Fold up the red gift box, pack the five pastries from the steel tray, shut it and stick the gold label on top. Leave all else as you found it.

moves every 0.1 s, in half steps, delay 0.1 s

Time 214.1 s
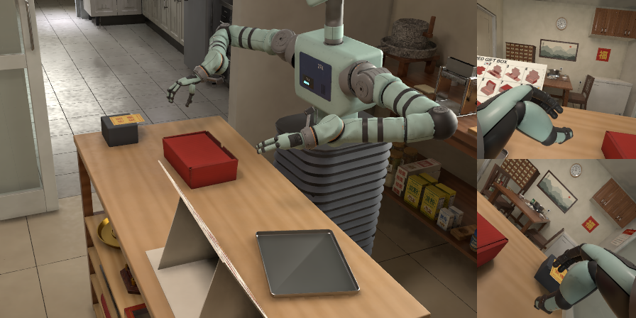C527 R453683715467591477417460461053t513506605i517571606m503571606e495643808 L526669598426553542560521577027t513481605i518441605m503441605e644641588

R432506524488506535500t500509500i500496500m500495500
R434512524488506535500t500505500i500496500m500494500
R439526520488504535500t500504500i500495500m500494500
R446540514488504535500t500504500i500495500m500494500
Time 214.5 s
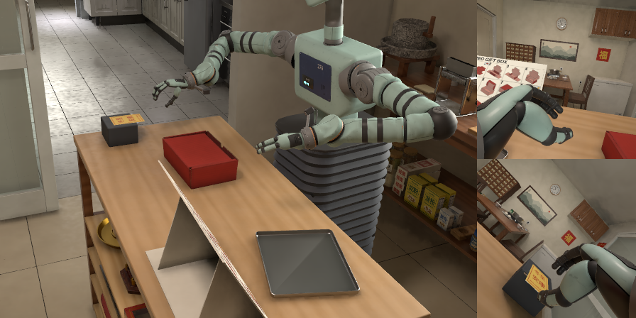C527 R437685720443577472430436468039t513514605i517566606m503564606e498650810 L526669598426553542559521577027t513481605i518441605m503441605e644641588

R456562506486504536500i500494500m500495500
R468576500485502532500t500504500i500495500
R484552497492500520500t500505499i500495499m500497499
Rt501514497i500491498m500495498
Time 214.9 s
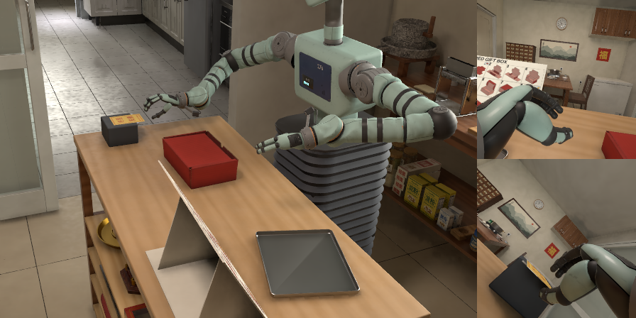C527 R427698721426559467446419476029t513518605i517559606m503559606e502670806 L526669598426553542559521578027t513481605i518441605m503441605e644641588

R504500501499500503500t500501500i501500500m500501500
hold
Ri500504501m500503501
hold
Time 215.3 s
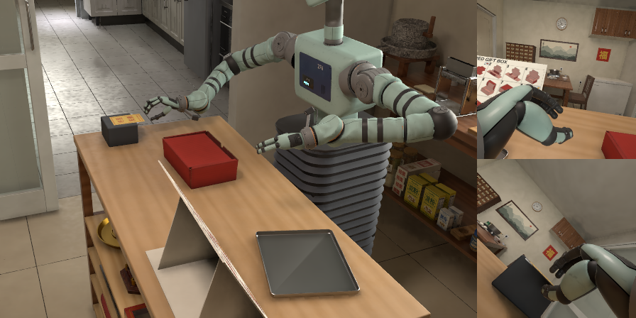C527 R427699721425557467448418476025t513521604i518558605m503559605e503673805 L526669598426553542559521577027t513481605i518441605m503441605e644641588

hold
R500496500
R499496498
R502498499e494496496
hold
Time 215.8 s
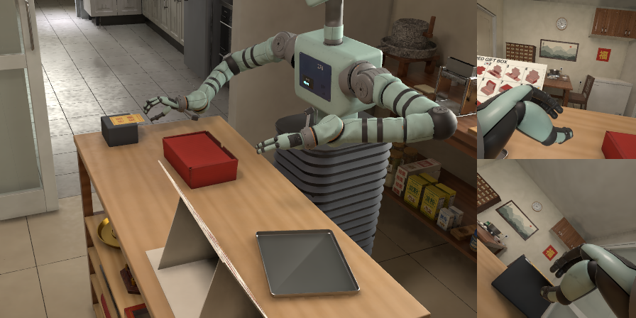C527 R427699720425557466448418476026t513520605i518558606m503559605e503673805 L526669598426553542559521578027t513481605i518441605m503441605e644641588

hold
hold
R485498494t500501500i500499500m500499500
R468498487t500502500i500498500m500498500
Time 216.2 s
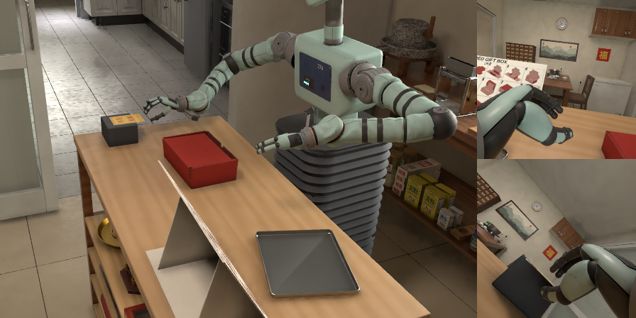C527 R427699720425557466448418476026t513520605i518558606m503559605e502672805 L526669598426553542559521578027t513481605i518441605m503441605e644641588

R463498485t500505499i500497499 L502498499
R468498487t500501500i500499500
R483496493
hold
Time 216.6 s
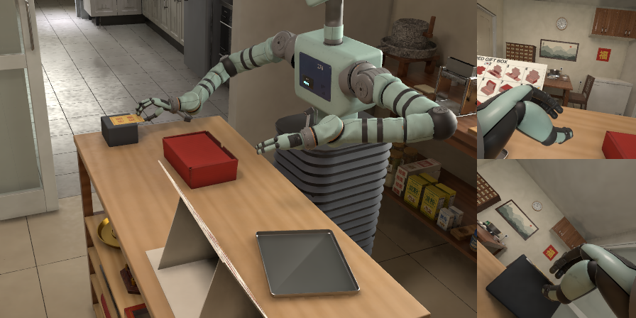C527 R419700717425557466448418476021t513523604i518556605m503557605e499674800 L526669597426553542559521578027t513481605i518441605m503441605e644641588

hold
Rt500503500i500497500m500497500
R500496500500498500500t500505500i500494500m500495500
Ri500494500m500495500
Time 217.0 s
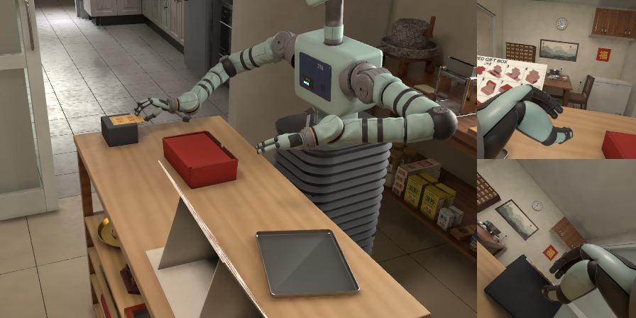C527 R419699717425557466448418476022t513522605i518556606m503556605e499674799 L526669598426553542559521577027t513481605i518441605m503441605e644641588

Rt500505500i500494500m500495500
Rt500505500i500494500m500495500
Rt500505500i500494500m500495500
Rt500505500i500493500m500494500
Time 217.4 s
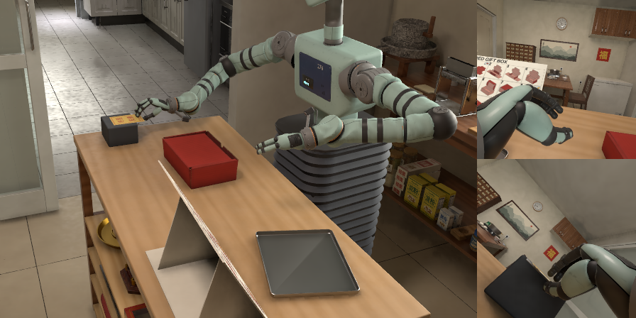C527 R418699716426557466448418476009t513528605i518549606m503550606e499673799 L526669597426553542559521578027t513481605i518441605m503441605e644641588

Rt500505500m500494500
R501496502t500506500i500498499m500495500
R498484501t500504499i500496499m500499499
R495472497t500509497i499494498m500498498
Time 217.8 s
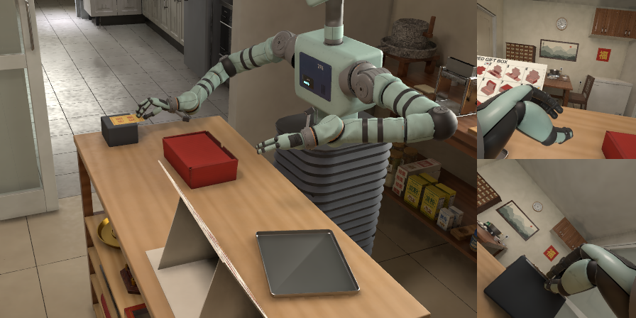C527 R419699717426557466448418476002t513530606i518545606m503545607e499673799 L526669597426553542559521578027t513481605i518441605m503441605e644641588

R491462497t500509496i499492497m501497497e487478498
R491456497t501507497e485472499
R490450495t501508497i500493497m500497499e485474499
R487448494e484474495
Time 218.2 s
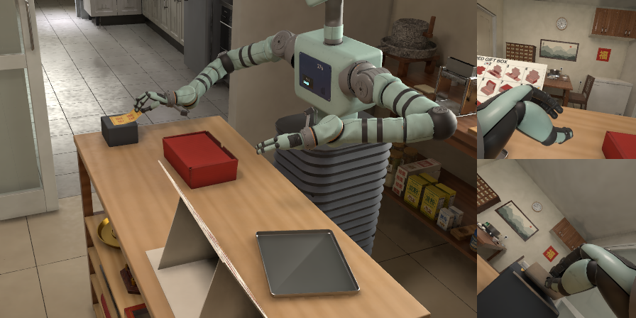C527 R416692716426558466448418476000t513534604i517542605m504544604e497669800 L526669597426553542559521578027t513481605i518441605m503441605e644641588

R485442494i500494498e484470495
R485436494e484466497
R491426497e485460501
R501422496e489458506
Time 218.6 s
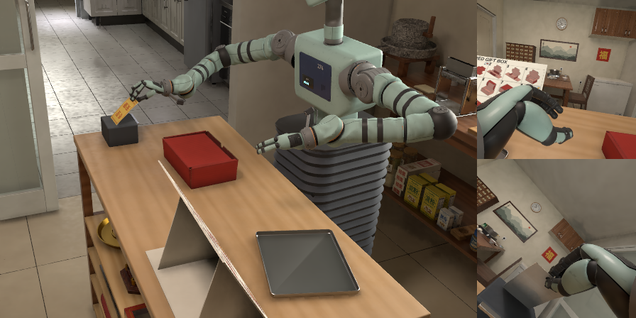C527 R413680714426558466448418476000t513533604i518542605m503543605e493662799 L526669597426553542559521578027t513481605i518441605m503441605e644641588

R527448479e491478497
R553480457e493506485
R563494448e493522477
R562498446e493528471
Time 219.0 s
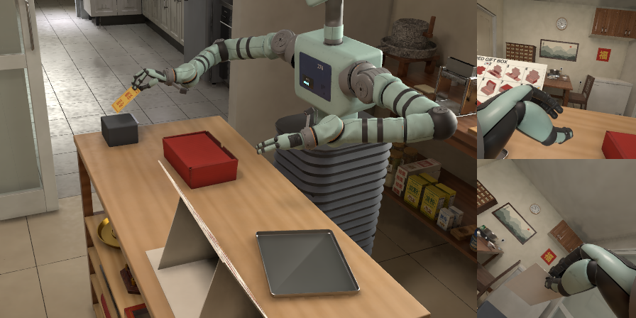C527 R418669709426558466448418476000t513533604i519542605m503543605e491657798 L526669598426553542559521578027t513481605i518441605m503441605e644641588

R562500446500498500500e493530466
R563498448e495532464
R564498450e495534459
R563498448e496536455
